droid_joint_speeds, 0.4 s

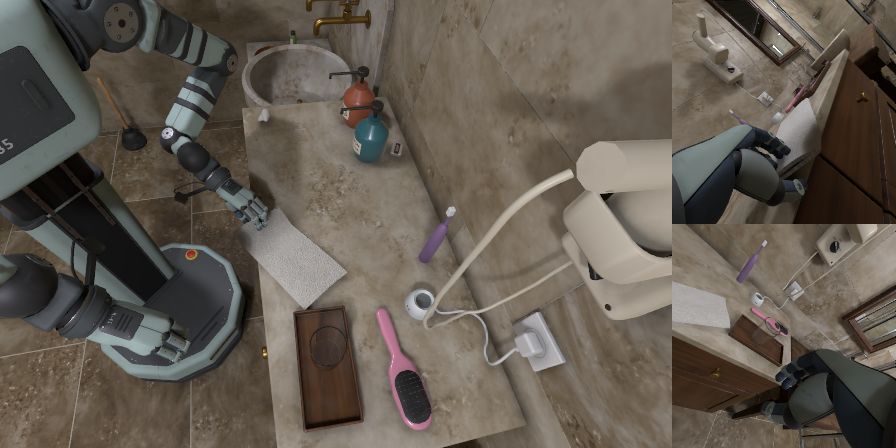R joints 104 39 74 131 62 35 -23, 442 -91 183, 5 2 -100, 94 34 6, 29, tips 12 19 105, 18 60 105, 3 60 105, -11 61 102. L joints -4 54 98 124 -75 24 -155, 321 210 5, 47 -4 -88, -89 -3 -46, 38, tips 12 -18 104, 17 -65 105, 3 -71 105, -11 -63 102. Torso joints 806. Camera 698 -86 737, -24 48 -84, 84 54 7

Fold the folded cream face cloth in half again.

[0.00, 0.00, 0.00, 0.01, 0.01, 0.00, 0.01, 0.64, 0.000, 0.000, 0.000, 0.000, 0.000, 0.000, 0.000, 0.000, 0.000, 0.000, 0.000, 0.000, -0.03, -0.03, 0.03, 0.03, -0.01, 0.00, -0.07, 0.62, 0.001, -0.008, 0.000, 0.000, 0.001, 0.001, 0.000, 0.000, 0.000, 0.002, 0.008, -0.001, -0.001]
